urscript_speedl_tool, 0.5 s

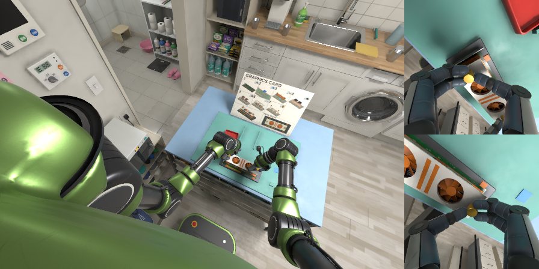R 300 881 319, 0 100 1, 97 0 24, 8, tips 0 -15 128, 12 10 130, -12 10 130. L 155 882 399, -1 100 -1, 91 1 42, 8, tips 0 12 128, 12 -13 129, -12 -14 131. Base. Camera 956, 0 85 53, 100 0 0

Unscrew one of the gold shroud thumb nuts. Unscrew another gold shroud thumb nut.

speedl(in_tool([0.004, 0.002, 0.001, 0.00, -0.01, 1.61]), a=5) # right
rq_move(230) # right
set_thumb([0.000, -0.004, 0.002]) # right
set_index([0.000, 0.008, 0.002]) # right
set_middle([0.000, 0.007, 0.002]) # right
speedl(in_tool([-0.005, -0.004, 0.001, -0.01, 0.01, 1.61]), a=5) # left
rq_move(228) # left
set_thumb([0.000, 0.008, 0.000]) # left
set_index([0.000, -0.008, 0.001]) # left
set_middle([0.000, -0.007, 0.001]) # left
set_base([0.000, 0.000, 0.000])
